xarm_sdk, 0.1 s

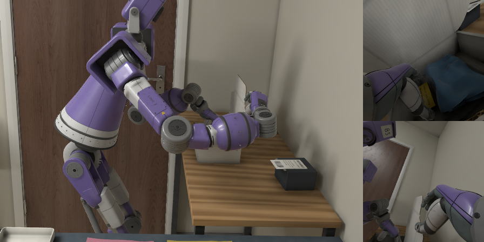R 491 -113 254, -23 83 -51, 26 55 79, 42, tips 15 18 124, 21 75 125, 4 75 125, -12 76 121. L 404 113 30, 0 0 -100, -100 -9 1, 78, tips 15 0 124, 21 -93 125, 5 -93 125, -12 -94 122. Base. Camera 222 -1705 748, 2 94 -33, 100 0 6
right.set_servo_cartesian([491.2, -113.4, 253.9, 122.6, -20.0, -176.8])
right.set_gripper_position(369)
right.move_thumb(15.1, 18.4, 124.1)
right.move_index(20.9, 75.0, 125.3)
right.move_middle(4.0, 75.1, 125.4)
right.move_ring(-12.4, 75.7, 121.4)
left.set_servo_cartesian([404.1, 113.3, 30.5, 179.7, -0.1, -84.6])
left.set_gripper_position(689)
left.move_thumb(14.8, -0.5, 124.4)
left.move_index(21.1, -93.4, 125.2)
left.move_middle(4.5, -93.1, 125.1)
left.move_ring(-12.3, -93.9, 121.5)
base.move(0.0, 0.0, 0.0)

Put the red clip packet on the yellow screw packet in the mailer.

right.set_servo_cartesian([491.1, -113.3, 253.9, 122.7, -20.1, -176.8])
right.set_gripper_position(372)
right.move_thumb(14.7, 17.9, 124.1)
right.move_index(20.6, 75.4, 125.2)
right.move_middle(4.1, 75.2, 125.2)
right.move_ring(-12.4, 75.6, 121.4)
left.set_servo_cartesian([402.4, 114.7, 58.5, 179.6, 0.0, -85.1])
left.set_gripper_position(688)
left.move_thumb(14.8, -0.5, 124.3)
left.move_index(21.1, -93.2, 125.2)
left.move_middle(4.5, -92.9, 125.1)
left.move_ring(-12.1, -94.3, 121.5)
base.move(-0.1, 0.1, 0.0)
